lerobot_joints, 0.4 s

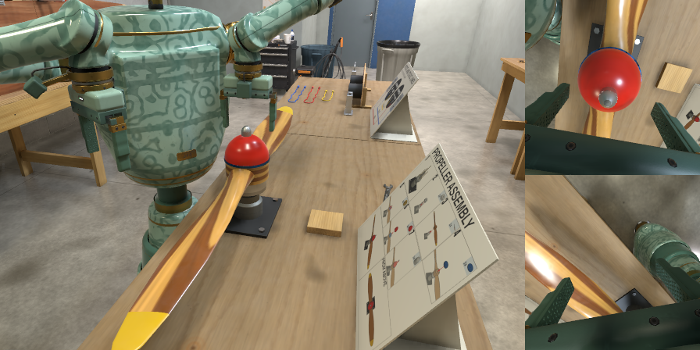R joints 99 59 -80 119 -125 127 96, 391 -261 1168, 0 0 -100, -98 -18 0, 110. L joints 128 30 -115 132 -93 79 -161, 307 105 1131, 0 0 -100, 76 65 0, 110. Torso joints 412. Base. Camera 1057 -399 1433, -72 53 -44, 59 81 0
{"right_j1.pos": 99.4, "right_j2.pos": 58.8, "right_j3.pos": -80.0, "right_j4.pos": 118.9, "right_j5.pos": -125.3, "right_j6.pos": 126.5, "right_j7.pos": 96.1, "right_grip.pos": 100, "left_j1.pos": 128.4, "left_j2.pos": 30.1, "left_j3.pos": -114.6, "left_j4.pos": 131.8, "left_j5.pos": -92.8, "left_j6.pos": 79.1, "left_j7.pos": -161.0, "left_grip.pos": 100, "t1.pos": 411.5, "forward.pos": 0.0, "left.pos": 0.0, "turn_left.pos": 0.0}

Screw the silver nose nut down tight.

{"right_j1.pos": 99.4, "right_j2.pos": 58.8, "right_j3.pos": -80.0, "right_j4.pos": 119.0, "right_j5.pos": -125.3, "right_j6.pos": 126.4, "right_j7.pos": 96.1, "right_grip.pos": 100, "left_j1.pos": 134.1, "left_j2.pos": 41.4, "left_j3.pos": -120.5, "left_j4.pos": 128.6, "left_j5.pos": -92.1, "left_j6.pos": 84.9, "left_j7.pos": -142.9, "left_grip.pos": 100, "t1.pos": 411.9, "forward.pos": 0.0, "left.pos": 0.0, "turn_left.pos": 0.0}
